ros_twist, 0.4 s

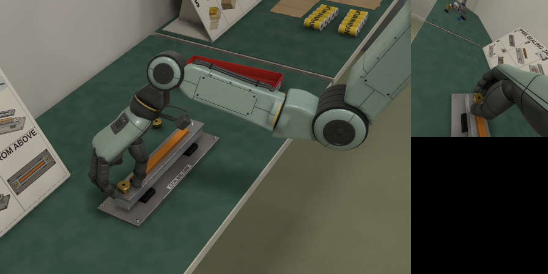R 540 402 921, 0 0 -100, 31 95 0, 31, tips 19 31 149, 30 82 150, 8 81 150, -13 49 79. Camera -263 870 1737, 60 -52 -61, -68 -74 -4

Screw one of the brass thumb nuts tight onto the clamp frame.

twist: {linear: {x: 0.000, y: 0.000, z: 0.000}, angular: {x: 0.00, y: 0.00, z: 0.00}}
gripper: {position: 0.007}
thumb: {thumb_x: 0.001, thumb_y: 0.015, thumb_z: -0.003}
index: {index_x: 0.001, index_y: -0.010, index_z: 0.000}
middle: {middle_x: 0.000, middle_y: -0.012, middle_z: -0.001}
ring: {ring_x: 0.000, ring_y: -0.001, ring_z: -0.006}
